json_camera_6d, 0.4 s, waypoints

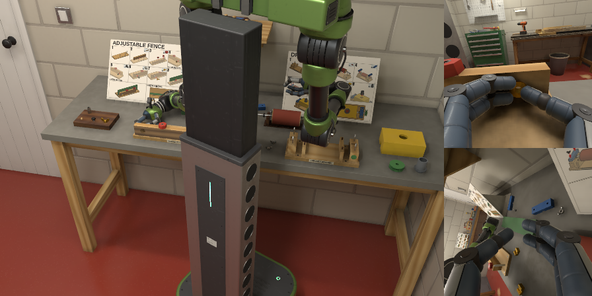R 293 -271 1896, -70 -2 71, 60 53 60, 11, tips 0 -15 145, 12 14 147, -12 14 146. L -345 -89 1911, -20 64 -75, -96 3 28, 7, tips 0 12 128, 12 -11 130, -12 -13 131. Base. Camera 1102, -1 -81 -59
{"right": {"position": [0.293, -0.271, 1.896], "rotation": [0.387, -0.850, 0.359, 0.600, 0.527, 0.602], "gripper": 0.011, "thumb": [0.000, -0.015, 0.145], "index": [0.012, 0.014, 0.147], "middle": [-0.012, 0.014, 0.146]}, "left": {"position": [-0.345, -0.089, 1.911], "rotation": [-0.196, -0.771, -0.606, -0.961, 0.027, 0.276], "gripper": 0.007, "thumb": [0.000, 0.012, 0.128], "index": [0.012, -0.011, 0.130], "middle": [-0.012, -0.013, 0.131]}, "base": [0.000, 0.000, 0.000]}

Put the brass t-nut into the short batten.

{"right": {"position": [0.294, -0.270, 1.896], "rotation": [0.387, -0.850, 0.358, 0.600, 0.527, 0.602], "gripper": 0.012, "thumb": [0.000, -0.014, 0.146], "index": [0.012, 0.014, 0.147], "middle": [-0.012, 0.014, 0.146]}, "left": {"position": [-0.345, -0.089, 1.911], "rotation": [-0.196, -0.769, -0.609, -0.961, 0.029, 0.273], "gripper": 0.006, "thumb": [0.000, 0.013, 0.128], "index": [0.012, -0.012, 0.130], "middle": [-0.012, -0.013, 0.130]}, "base": [0.000, 0.000, 0.000]}
